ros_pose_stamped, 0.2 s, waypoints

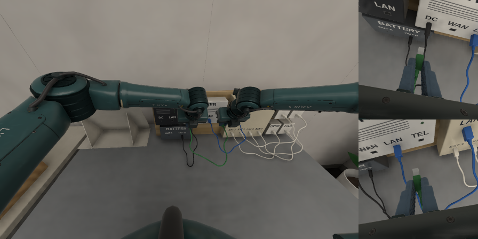R 538 -226 990, 53 0 -85, -1 -100 0, 12. L 538 -71 990, 51 0 -86, 0 -100 0, 12. Base. Camera 116 -4 1334, 80 -4 -60, -5 -100 0
right_pose: {position: {x: 0.5376, y: -0.2263, z: 0.9901}, orientation: {x: 0.962, y: -0.003, z: 0.273, w: 0.001}}
right_gripper: {position: 0.0115}
left_pose: {position: {x: 0.5382, y: -0.0715, z: 0.9901}, orientation: {x: 0.964, y: 0.001, z: 0.266, w: 0.001}}
left_gripper: {position: 0.0115}
base: {forward: 0.0000, left: 0.0000, turn_left: 0.000}

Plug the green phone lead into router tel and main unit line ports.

right_pose: {position: {x: 0.5375, y: -0.2261, z: 0.9903}, orientation: {x: 0.962, y: -0.003, z: 0.273, w: 0.001}}
right_gripper: {position: 0.0000}
left_pose: {position: {x: 0.5383, y: -0.0712, z: 0.9902}, orientation: {x: 0.964, y: 0.001, z: 0.266, w: 0.001}}
left_gripper: {position: 0.0000}
base: {forward: 0.0000, left: -0.0314, turn_left: 0.000}
